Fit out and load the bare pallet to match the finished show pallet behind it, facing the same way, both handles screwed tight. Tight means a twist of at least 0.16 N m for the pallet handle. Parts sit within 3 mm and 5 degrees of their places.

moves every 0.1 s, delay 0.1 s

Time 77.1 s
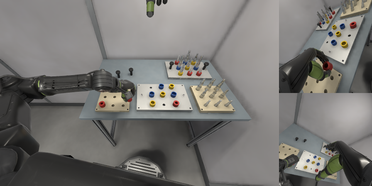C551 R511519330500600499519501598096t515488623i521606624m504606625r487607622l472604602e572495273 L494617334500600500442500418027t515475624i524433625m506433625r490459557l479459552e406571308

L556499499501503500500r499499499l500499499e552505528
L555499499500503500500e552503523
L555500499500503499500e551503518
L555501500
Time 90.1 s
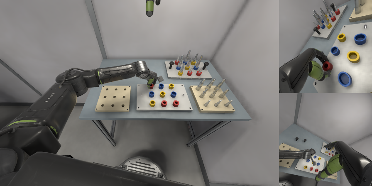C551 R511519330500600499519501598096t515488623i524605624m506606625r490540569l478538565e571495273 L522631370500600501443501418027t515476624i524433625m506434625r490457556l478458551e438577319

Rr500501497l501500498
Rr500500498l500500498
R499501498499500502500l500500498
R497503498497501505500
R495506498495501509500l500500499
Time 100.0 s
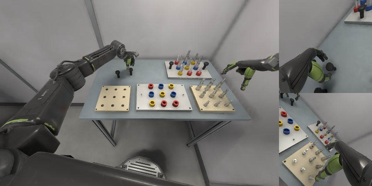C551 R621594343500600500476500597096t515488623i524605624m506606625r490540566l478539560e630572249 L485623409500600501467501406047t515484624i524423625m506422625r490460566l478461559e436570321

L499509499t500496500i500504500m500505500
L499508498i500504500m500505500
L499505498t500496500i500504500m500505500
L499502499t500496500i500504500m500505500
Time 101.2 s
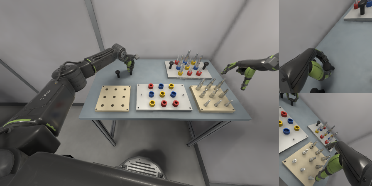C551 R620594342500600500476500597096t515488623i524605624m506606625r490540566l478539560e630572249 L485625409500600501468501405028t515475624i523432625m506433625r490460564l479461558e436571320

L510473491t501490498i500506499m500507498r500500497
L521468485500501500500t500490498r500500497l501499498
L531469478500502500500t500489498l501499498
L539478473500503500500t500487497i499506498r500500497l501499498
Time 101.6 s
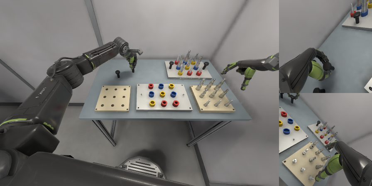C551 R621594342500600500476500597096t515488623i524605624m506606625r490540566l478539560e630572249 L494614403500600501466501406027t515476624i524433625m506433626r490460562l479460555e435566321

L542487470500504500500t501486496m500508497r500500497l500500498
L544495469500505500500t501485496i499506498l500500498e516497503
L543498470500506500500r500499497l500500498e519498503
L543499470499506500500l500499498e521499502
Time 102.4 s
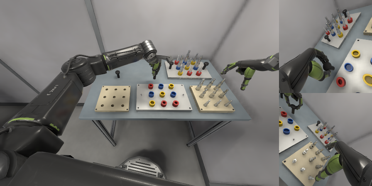C551 R620595343500600500476500597096t515488623i524605624m506606625r490540566l478539560e630572249 L535611376500600501449501414027t515475624i524433625m507433625r490459557l478459551e450565323

L543499470500506500500e532501498
L543499470500506500500r500498499e532500496
L543498470500506499500e533499495
L543498470500505499500
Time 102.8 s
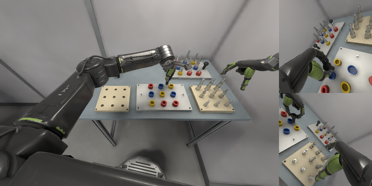C551 R620595343500600500476500597096t515488623i524605624m506606625r490540566l478539560e629572249 L552611365500600501443501418027t515475624i524433625m507433625r490457556l478458551e464565321

L542499470500504500500
L538502473500503500500
L532506477
L521509484
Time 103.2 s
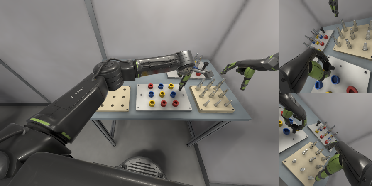C551 R620594343500600500476500597096t515488623i524605624m506606625r490540566l478539560e629572250 L569613354500600501439501421027t515475624i524433625m507433625r490457556l478458551e478566317

L510511491501501499500
L503509497
L499504499
L498499499500500500500
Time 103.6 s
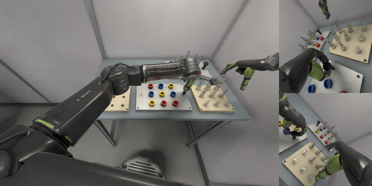C551 R620594343500600500476500597096t515488623i524605624m506606625r490540566l478539560e629572250 L572617352500600502438502421027t515475624i524433625m507433625r490457556l478458551e481568315

hold
L499498499
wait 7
L498500499
L498501499
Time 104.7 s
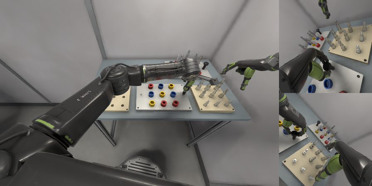C551 R620594343500600500476500597096t515488623i524605624m506606625r490540566l478539560e629572250 L572617352500600502438501421027t515475624i524433625m507433625r490457556l478458551e481568315

L498503499
L499504499
L499504499
L499504499
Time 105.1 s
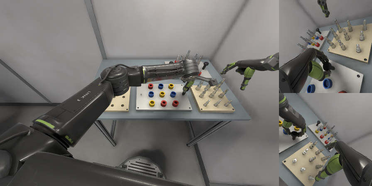C551 R620594343500600500476500597096t515488623i524605624m506606625r490540566l478539560e629572250 L572619352500600502438501421027t515475624i524433625m507433625r490457556l478458551e481569315

L498504499
L498503499
L499501499
hold
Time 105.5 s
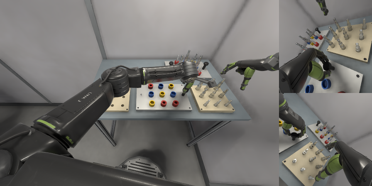C551 R620594343500600500476500597096t515488623i524605624m506606625r490540566l478539560e629572250 L572620352500600502438501421027t515475624i524433625m507433625r490457556l478458551e481570315

hold
Lt500492498i499504499m499505498
L498499499t500499500i500501500m500501500
L498497499t500502500i500498500m500498500
L498494500t500504500i500496500m500496500
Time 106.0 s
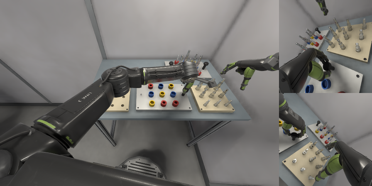C551 R620595343500600500476500597096t515488623i524605624m506606625r490540566l478539560e629572250 L572620352500600501438501421029t516476624i524432625m506432626r490457556l478458551e481570315

L496486500t500508500i500492500m500490500r500501501l500501501e500490502
L493478501t500513500i500487500m500486500r500501502
L484470505t500509500m500489500r500502506l500501504
L476465509r500501504l500501504
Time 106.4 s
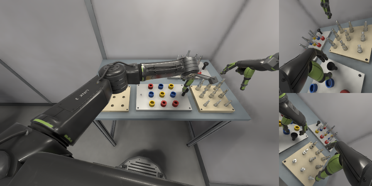C551 R620595343500600500476500597096t515488623i524605624m506606625r490540566l478539560e629572250 L569612353500600502438501421053t515488624i524420625m506419626r490458558l478459552e477565317

L467466514500499500500r500502507l501501506e473479511
L461473515r500501505l501501504e470481511
L459481517l501501504e465490508
L458490517499499500500r500500502l500500502e467497506
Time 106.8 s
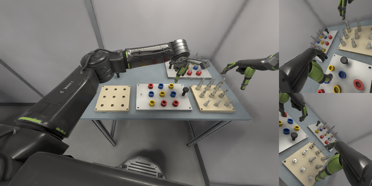C551 R620594343500600500476500597096t515488623i524605624m506606625r490540566l478539560e629572250 L551600361500600502439502421056t515489624i524418625m506418626r490460565l479461559e463558322

L458495517
L458499517500499500500l500500501
L458499517500499500500
L458499517500498500500
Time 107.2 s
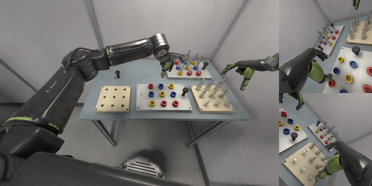C551 R620595343500600500476500597096t515488623i524605624m506606625r490540566l478539560e629572249 L536600368500600501440501420056t515489624i524418625m506418626r490460566l479461560e448559323

L458499517500498500500
L458499517500498500500e471498497
L457499518500498500500e472497496
L457498518500498500500e474501495
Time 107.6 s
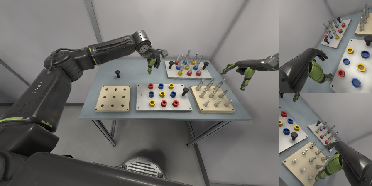C551 R620594343500600500476500597096t515488623i524605624m506606625r490540566l478539560e630572249 L518599376501600501443501418056t515489624i524418625m506418626r490460566l479461560e434559322

L458498517500498500500
L458500517500498501500
L458499517500498500500
L458499518500498500500
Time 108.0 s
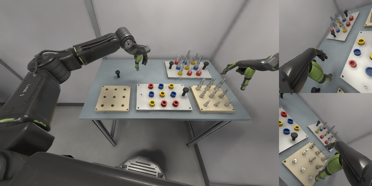C551 R620594343500600500476500597096t515488623i524605624m506606625r490540566l478539560e630572249 L498599385500600501446501416056t515489624i524418625m506418626r490460566l479461560e424560319

L458501518
L458504517500499500500e485502494
L457510517500498500500e485504493
L457517517e488508494
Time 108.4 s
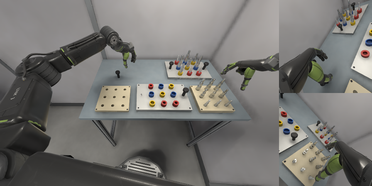C551 R621595343500600500476500597096t515488623i524605624m506606625r490540566l478539560e630572249 L482602392500600501447501415056t515489624i524418625m506418626r490460566l479461560e416562316

L458526517e491511495
L461529517
L467530514
L474527510
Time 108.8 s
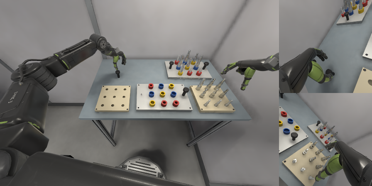C551 R621594343500600500476500597096t515488623i524605624m506606625r490540566l478539560e630572249 L466614399500600501447501415056t515489624i524418625m506418626r490460566l479461560e413566314

L484521505500499500500
L491513502
L497505500
L499501499
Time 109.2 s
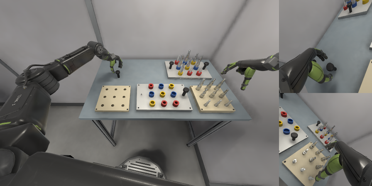C551 R621594343500600500476500597096t515488623i524605624m506606625r490540566l478539560e630572249 L461621401500600500448500414056t515489624i524418625m506418626r490460566l479461560e413570313

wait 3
L500499499
L501500498
hold
hold
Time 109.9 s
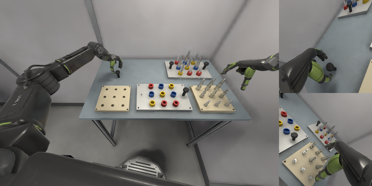C551 R621594343500600500476500597096t515488623i524605624m506606625r490540566l478539560e630572249 L461621401500600500448500414056t515489624i524418625m506418626r490460566l479461560e413570313

hold
L499502499t500495500i500505500m500505499
L499506499
L500509499t500495500i500505500m500505500
L500510499t500496500i500505500m500504500
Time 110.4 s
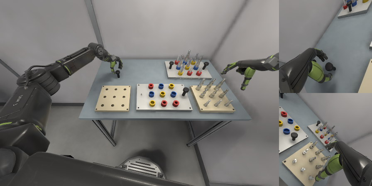C551 R621594343500600500476500597096t515488623i524605624m506606625r490540566l478539560e630572249 L461624401500600500448500414047t515484624i524423625m506422625r490460566l479461560e414571313

L499508499t500496500i500505500m500504500
L499505499t500496500i500505500m500505500
Lt500496500i500505500m500504500
Lt500496500i500505500m500504500
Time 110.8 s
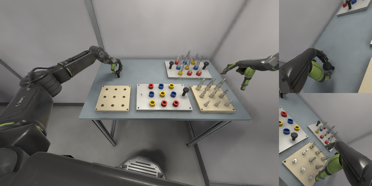C551 R621594343500600500476500597096t515488623i524605624m506606625r490540566l478539560e630572249 L461627401500600500448500414037t516480624i524429625m506428625r490460566l479461560e414572313

Lt499496500i500505500m500505500
Lt499496500i500505500
Lt500496500i500505500m500504500
Lt501500500i499500500m500500501
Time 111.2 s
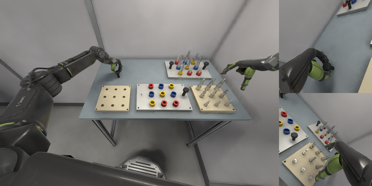C551 R621594343500600500476500597096t515488623i524605624m506606625r490540566l478539560e630572249 L461627401500600501448500414030t515477624i524433625m506432625r490460566l479461560e414572313

L499496499t501494499i499502499m500502499r500500499l500500499
L500492498500499500500t501489497i499504498m500504498r500500497l501500497
L504482494501496500500t501485496i499507498m500506497
L509474488500492500500r500500497
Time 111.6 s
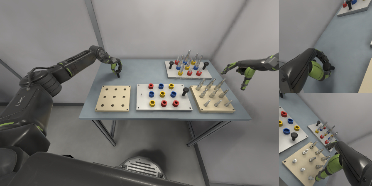C551 R621594343500600500476500597096t515488623i524605624m506606625r490540566l478539560e630572249 L462625401500600501449501414028t515476624i524433625m506432625r490460564l479461558e413571313

L517471479500488500500t500487497i499508498m500507498r500500497l501500497
L525475470500485500500e492485498
L530483464500484500500r500500497
L533492461500483500500r500500497l500500498
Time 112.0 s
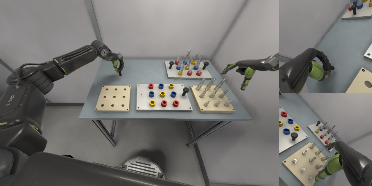C551 R621594343500600500476500597096t515488623i524605624m506606625r490540566l478539560e630572249 L470614391500600502466501406027t515475624i524434625m507433625r490460561l479461555e409565312

L534498460499483500500
L535499461499483499500
L535499461499483500500r500499498l500499498
L534500460499483500500e528501513
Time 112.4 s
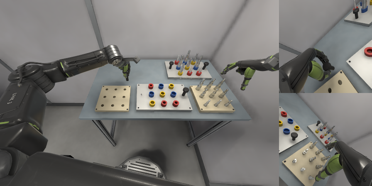C551 R621594343500600500476500597096t515488623i524605624m506606625r490540566l478539560e630572250 L485613374500600502491502400027t515475624i524434625m507433625r490460559l479461553e415567315

L534500460500483500500
L533499461500483500500r499499499l500499499
L529501466499484500500
L523503473499486500500
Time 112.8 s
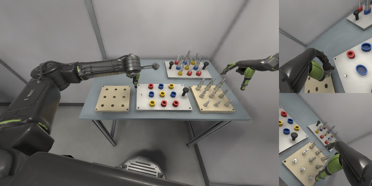C551 R621595343500600500476500597096t515488623i524605624m506606625r490540566l478539560e630572250 L500613358500600503517503401027t515475624i524434625m507433625r490459557l479459551e429569320

L513506483499489500500r500498499l500499500
L505508492499494500500
L501506497499497500500
L499503498
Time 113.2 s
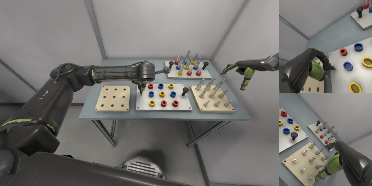C551 R620595343500600500476500597096t515488623i524605624m506606625r490540566l478539560e629572250 L505616352500600502530502405027t515475624i524434625m507433625r490457556l478458551e436572321

hold
hold
hold
L500498499
hold
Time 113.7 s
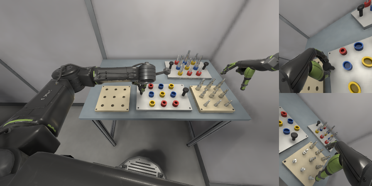C551 R620595343500600500476500597096t515488623i524605624m506606625r490540566l478539560e630572250 L505617352499600501530502405027t515475624i524434625m507433625r490457556l478458551e436572321

L500499498
L499501498
L499503499
L499504499
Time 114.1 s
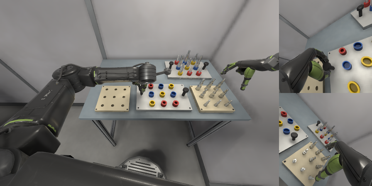C551 R620595343500600500476500597096t515488623i524605624m506606625r490540566l478539560e630572250 L505617351499600502530502405027t515475624i524434625m507433625r490457556l478458551e436572320

L499504499
L499504499
L498505499
L498499499
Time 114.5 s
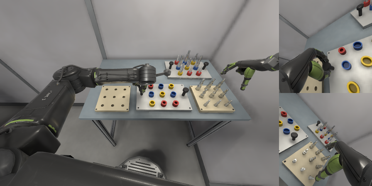C551 R620595343500600500476500597096t515488623i524605624m506606625r490540566l478539560e630572250 L506618352500600502530502405027t515475624i524434625m507433625r490457556l478458551e437573321

hold
hold
hold
hold
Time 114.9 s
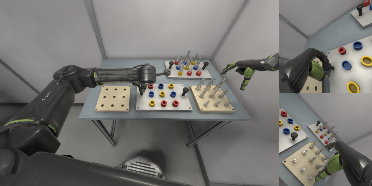C551 R620595343500600500476500597096t515488623i524605624m506606625r490540566l478539560e630572250 L506618351500600501530502405027t515475624i524434625m507433625r490457556l478458551e437573320

hold
L498498499
L498496499
L498495499
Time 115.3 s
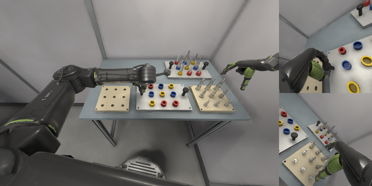C551 R620595343500600500476500597096t515488623i524605624m506606625r490540566l478539560e630572250 L505618351499600501530502405027t515475624i524434625m507433625r490457556l478458551e436573320

L499495499
hold
hold
hold
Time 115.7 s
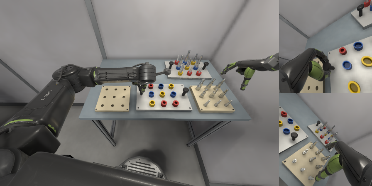C551 R620595343500600500476500597096t515488623i524605624m506606625r490540566l478539560e630572250 L505617351499600501530502405027t515475624i524434625m507433625r490457556l478458551e436572320

L499499500
L498499500
L498500500
L498502500t502487498i499506499
L499504499
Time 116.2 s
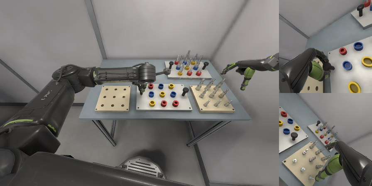C551 R620595343500600500476500597096t515488623i524605624m506606625r490540566l478539560e630572250 L505618352499600501530502405027t515475624i524434625m507433625r490457556l478458551e436573320

L499504499
L499504499
L498504499
L498504499
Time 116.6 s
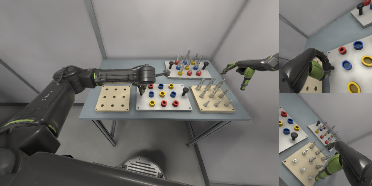C551 R620595343500600500476500597096t515488623i524605624m506606625r490540566l478539560e630572250 L505620352499600501530502405027t516475625i524434625m507433625r490457556l478458551e436574320

L499504499
L499503499
L499498498t499489497i499509498m499508497
hold
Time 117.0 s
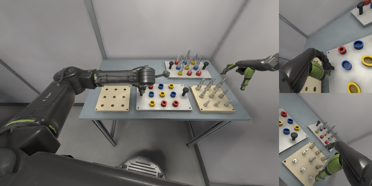C551 R620595343500600500476500597096t515488623i524605624m506606625r490540566l478539560e630572249 L505620352500600502530502405027t516474624i525433626m506432625r490457556l478458551e436574320

hold
hold
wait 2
R498498499500498500500t500508501i500489501m500492500
R497498499500496500500t500512501i500485501m500488500
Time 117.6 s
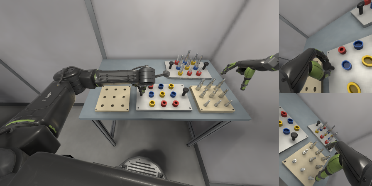C551 R620595343500600500475500597096t515489623i524603625m506605625r490540566l478539560e630572249 L505620352500600502531502405027t516474624i525433626m506432625r490457556l478458551e436574320

R495498499500492500500t500512501i500487500m500488500
R491499500500487500500t500512500i500489500m500488500
R486499501500484500500t500513500i500495500m500488500
R482498502501482500500t500506500i500494500m500489500
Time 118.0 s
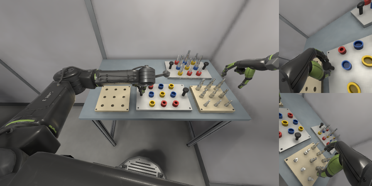C551 R618595343499600500461500592071t515503624i524587625m506590625r490540566l478539560e628572252 L505620352499600502531502405027t516474624i525433626m506432625r490457556l478458551e436574320

R478498502501482500500t500505500i500496500m500495500
R475498502500482500500t500503500i500498500l501500499
R472499503500482500500t501515499i499493500m500495499r500501498l501501498
R471499503500483500500t500504500i500497500m500497500r500501500l501500499
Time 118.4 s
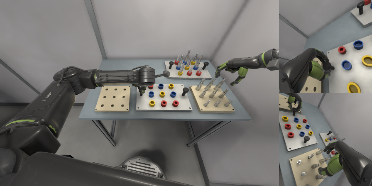C551 R609594344499600500438499578058t515511624i524583625m506583625r490540566l479539560e625573259 L505620352500600502531502405027t516474624i525433626m506432625r490457556l478458551e436574320

R471498503500483500500t501513499i499492500m500492499r500500498l500500498
R471498504500482500500t499494500i500503500m500502500r500500502l500500501 Lt498489497
R470498504500482500500l500500501
R470498503500482500500r500500502
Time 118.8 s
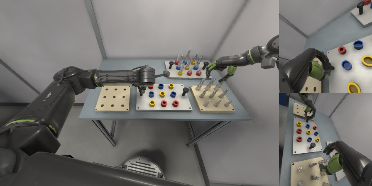C551 R595595347499600500417499556050t515516624i523580625m506580625r490540566l479539559e620574267 L505620352500600502531502405027t515474624i525433626m506432625r490457556l478458551e436574320

R470498502500483500500
R471500503500483500500
R472503503500482500500
R473509503500482500500
